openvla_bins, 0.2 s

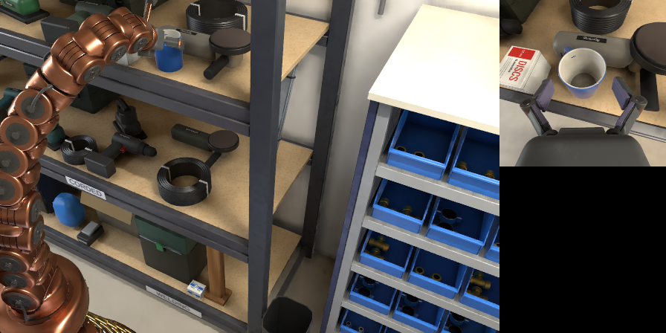R -234 -335 1251, 18 -14 97, 97 15 -16, 96. Camera 1919, 1 -74 -67

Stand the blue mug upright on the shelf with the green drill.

122 132 96 128 128 128 255
